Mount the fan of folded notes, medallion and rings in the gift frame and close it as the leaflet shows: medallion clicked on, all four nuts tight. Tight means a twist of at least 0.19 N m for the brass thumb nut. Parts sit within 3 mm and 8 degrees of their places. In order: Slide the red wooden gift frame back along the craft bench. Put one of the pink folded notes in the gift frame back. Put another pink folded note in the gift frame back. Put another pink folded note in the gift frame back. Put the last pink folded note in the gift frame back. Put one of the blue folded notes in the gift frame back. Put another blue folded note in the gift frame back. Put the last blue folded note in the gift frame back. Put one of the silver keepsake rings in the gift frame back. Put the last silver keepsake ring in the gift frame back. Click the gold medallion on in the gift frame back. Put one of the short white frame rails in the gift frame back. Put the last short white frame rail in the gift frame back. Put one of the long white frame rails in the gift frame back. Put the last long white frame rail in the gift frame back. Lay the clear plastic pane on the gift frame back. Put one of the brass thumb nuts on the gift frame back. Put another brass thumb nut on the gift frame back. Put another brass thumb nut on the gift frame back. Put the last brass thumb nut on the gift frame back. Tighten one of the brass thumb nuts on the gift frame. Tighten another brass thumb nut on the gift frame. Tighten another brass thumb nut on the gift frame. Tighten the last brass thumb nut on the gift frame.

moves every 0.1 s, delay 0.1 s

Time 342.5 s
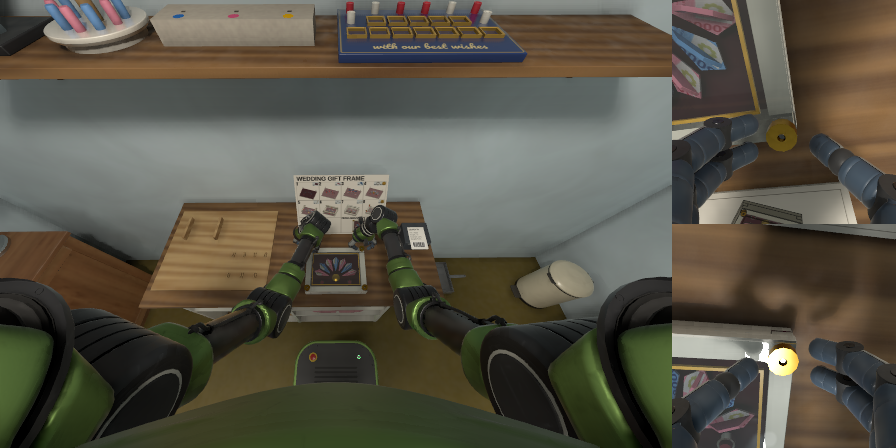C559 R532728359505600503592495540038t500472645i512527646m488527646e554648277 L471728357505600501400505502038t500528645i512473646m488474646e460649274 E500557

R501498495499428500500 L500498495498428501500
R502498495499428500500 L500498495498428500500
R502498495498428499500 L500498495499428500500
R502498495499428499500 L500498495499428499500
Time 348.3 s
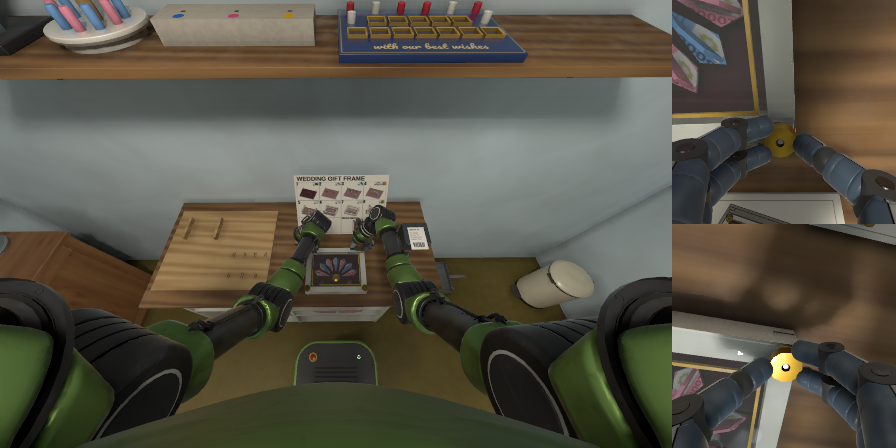C559 R531731358506600499600495507015t500483644i512514646m488516646e555650272 L472731358505600497406505535014t500515644i512484646m488484646e459651269 E500557

R501500500502572500500 L502501498501572500500
R502500499502570500500 L502501498502570500500
R502500499502564500500 L501501498502564499500
R501500499503558500500 L501501498502558499500
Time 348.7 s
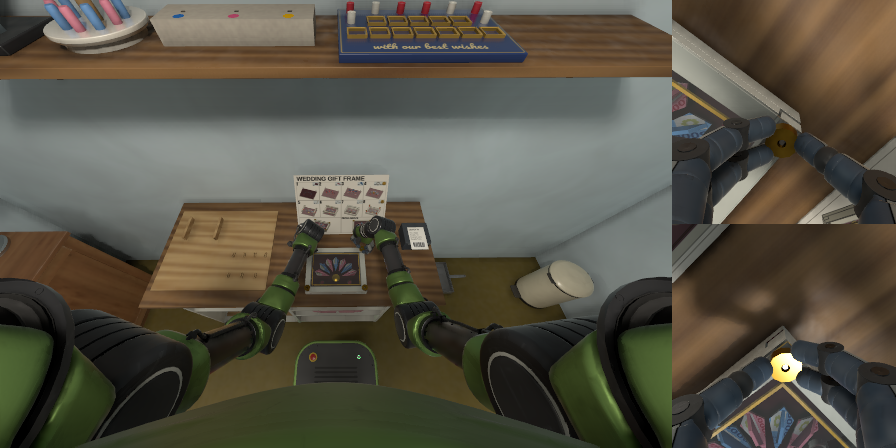C559 R532731359504600495570493429015t500483644i512514646m488516646e554654261 L472731358501600494465506594014t500517645i512486646m488486646e454654259 E500557

R501500500503542500500 L501500498502541499500
L501500498502522499500
hold
R500500500501502500500
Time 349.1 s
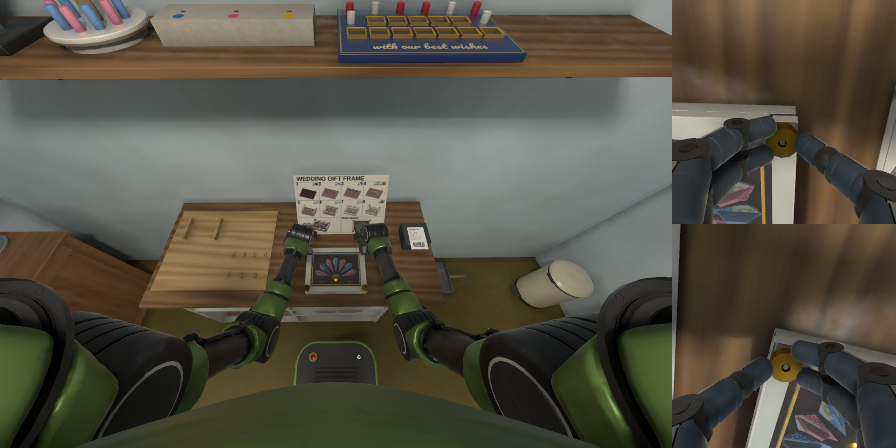C559 R532731359502600496532495405015t500483644i512514646m488516646e553655259 L472731358498600496509504599014t500517645i512486646m488486646e452655257 E500557

hold
L500501498500500499500
R501500499
hold
Rt500508497i500494498m500492497 Lt500491497i500505498m500504498
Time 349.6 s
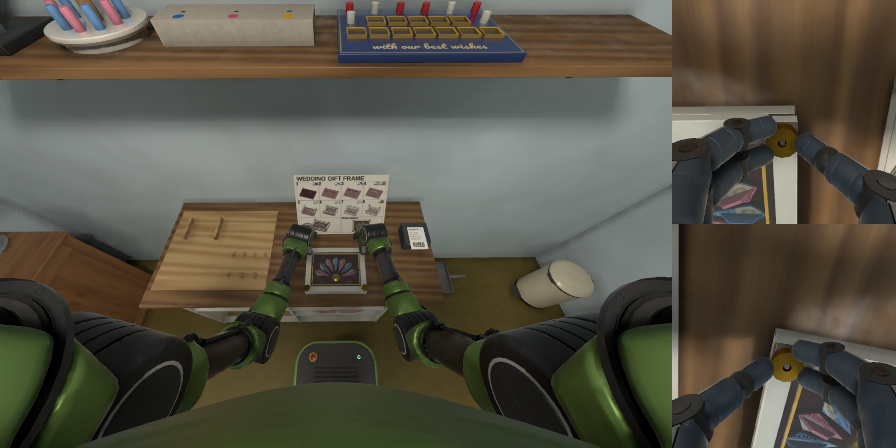C559 R532731359502600496531496405015t500484644i512515646m488517646e553655259 L472731358499600496511504599014t500517645i512485646m488485645e452655257 E500557

Rt500503499i500498499m500496499 Lt500496499i500502499m500502499
Rt500499500i500501500m500501500 Lt500501500i500499500m500499500
Rt500498500i500502500m500502500 Lt500502500i500498500m500498500
Rt500497500i500503500m500503500 Lt500503500i500497500m500497500
Rt500496500i500504500m500503500 Lt500503500i500496500m500496500
Rt500492501i500510500m500508500 L501500499t500509500i500490500m500490500
